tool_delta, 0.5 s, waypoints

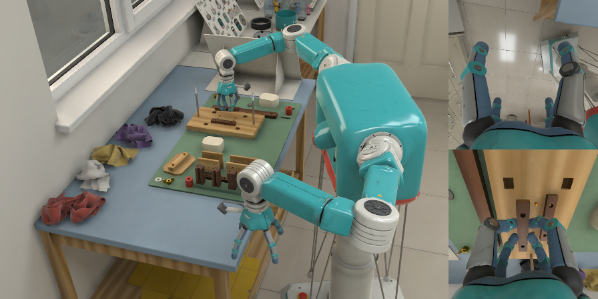R -50 1140 1956, 0 100 0, -90 0 -43, 23, tips 0 -19 122, 18 0 122, 0 18 121, -20 0 121. L 29 1004 1024, 0 100 0, -54 0 84, 126, tips 0 73 123, 73 0 123, 0 -73 123, -73 0 123. Base. Camera 1224, -3 57 82, 100 6 0

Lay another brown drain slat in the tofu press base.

R499500517500500500485t500510495i484498492m504488494r513498494 L500500500 B500500500
